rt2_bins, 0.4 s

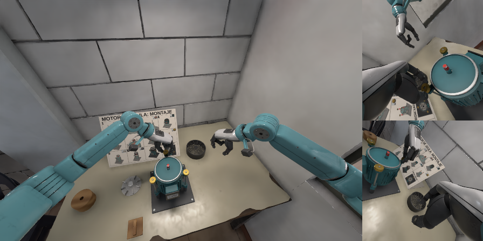R 468 -189 987, 0 1 -100, 75 66 0, 23, tips 15 20 124, 15 73 126, 6 43 74. L 486 57 959, 0 0 -100, -19 98 0, 6, tips 6 -34 124, 24 -64 125, 7 -45 70. Base. Camera 135 -3 1432, 77 -3 -63, -4 -100 0

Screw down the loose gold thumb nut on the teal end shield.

0 128 128 128 128 128 128 194 128 128 128 128 128 128 128 128 128 128 128 128 128 128 128 252 121 135 129 134 121 130 128 128 128 128 128 128
